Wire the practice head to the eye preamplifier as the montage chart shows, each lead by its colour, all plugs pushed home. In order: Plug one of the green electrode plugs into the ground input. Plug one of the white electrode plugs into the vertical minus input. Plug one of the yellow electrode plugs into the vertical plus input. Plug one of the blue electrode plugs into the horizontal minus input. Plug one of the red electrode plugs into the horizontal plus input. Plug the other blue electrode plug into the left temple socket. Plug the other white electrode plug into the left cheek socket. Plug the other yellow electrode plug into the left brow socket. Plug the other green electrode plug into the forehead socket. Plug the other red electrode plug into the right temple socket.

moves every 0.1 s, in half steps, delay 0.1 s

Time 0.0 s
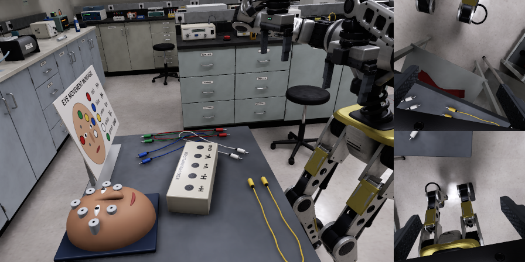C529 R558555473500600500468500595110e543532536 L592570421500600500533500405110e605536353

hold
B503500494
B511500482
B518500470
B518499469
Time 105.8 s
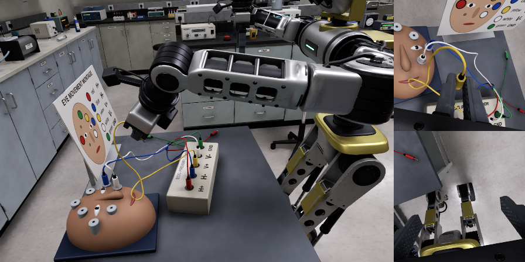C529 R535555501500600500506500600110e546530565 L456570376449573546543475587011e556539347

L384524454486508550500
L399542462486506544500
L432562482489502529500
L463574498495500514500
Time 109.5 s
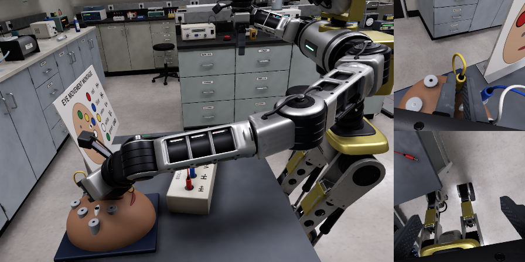C529 R535555501500600500506500600110e546530565 L432597370430557542551500586011e542556359

hold
L501484501
L501468501
L503452500500500500500
L506446497497502503500
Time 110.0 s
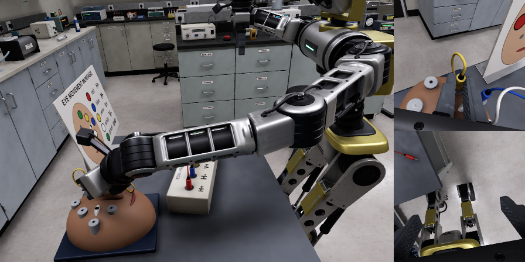C529 R535555500500600500506500600110e546530565 L432592370430557542552500586011e542554358

L506456494481516512500
L507466493462532522500
L508470494453540530500
L508474494448542531500
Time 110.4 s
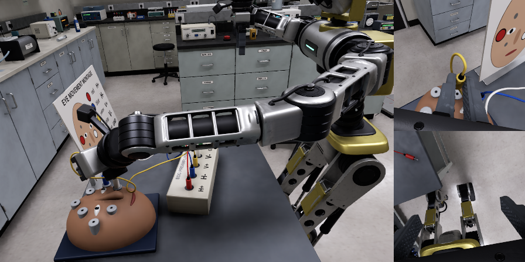C529 R535555501500600500506500600110e546530565 L434584369430557542563522575011e544551356

L508474494448542531500
L508474494450542530500
L510474493453540530500
L510476493458536527500
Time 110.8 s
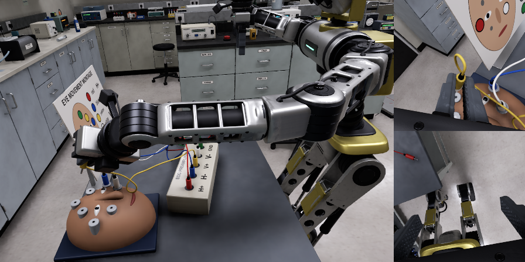C529 R535555501500600500506500600110e546530565 L436578368430557542571559537011e546549354

L506484494474522516500
L501494499
hold
hold
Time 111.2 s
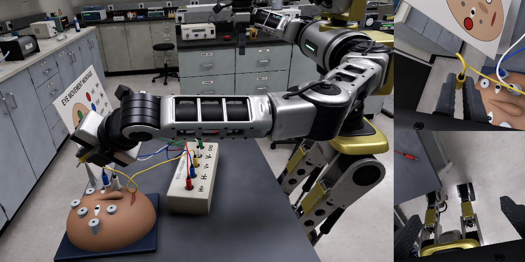C529 R535555501500600500506500600110e546530565 L437575367430557543568571517011e546549354

hold
L504496501528476482500e507488493
L510492504557452466500
L511486503570442459500
L511488503571444457500
